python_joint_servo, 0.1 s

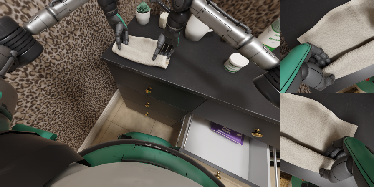R joints 77 15 -67 78 70 -93 78, 506 49 882, -55 35 -76, 75 -18 -63, 30, tips 15 25 125, 21 71 125, 5 68 124, -13 69 122, -27 71 109. L joints 81 42 -69 72 85 -92 24, 540 225 881, -64 -9 -77, -77 15 62, 29, tips 15 -25 124, 21 -69 125, 4 -69 125, -12 -71 121, -27 -71 109. Torso joints 221. Base. Head 14 55. Camera 131 17 1250, 43 14 -89, 24 -97 -4
right.servo_j([1.347, 0.256, -1.172, 1.356, 1.225, -1.616, 1.363])
right.gripper.move(0.030)
right.move_thumb(0.015, 0.025, 0.125)
right.move_index(0.021, 0.071, 0.125)
right.move_middle(0.005, 0.068, 0.124)
right.move_ring(-0.013, 0.069, 0.122)
right.move_little(-0.027, 0.071, 0.109)
left.servo_j([1.418, 0.740, -1.211, 1.263, 1.478, -1.607, 0.416])
left.gripper.move(0.029)
left.move_thumb(0.015, -0.025, 0.124)
left.move_index(0.021, -0.069, 0.125)
left.move_middle(0.004, -0.069, 0.125)
left.move_ring(-0.012, -0.071, 0.121)
left.move_little(-0.027, -0.071, 0.109)
torso.move(0.221)
base.move(0.000, 0.000, 0.000)
head.move(0.243, 0.961)

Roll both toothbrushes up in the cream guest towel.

right.servo_j([1.343, 0.284, -1.199, 1.438, 1.143, -1.575, 1.404])
right.gripper.move(0.038)
right.move_thumb(0.015, 0.022, 0.125)
right.move_index(0.021, 0.072, 0.126)
right.move_middle(0.004, 0.079, 0.126)
right.move_ring(-0.013, 0.072, 0.122)
right.move_little(-0.027, 0.074, 0.109)
left.servo_j([1.389, 0.802, -1.201, 1.357, 1.465, -1.503, 0.429])
left.gripper.move(0.038)
left.move_thumb(0.015, -0.022, 0.124)
left.move_index(0.021, -0.071, 0.125)
left.move_middle(0.004, -0.080, 0.126)
left.move_ring(-0.012, -0.076, 0.121)
left.move_little(-0.027, -0.073, 0.109)
head.move(0.242, 0.959)
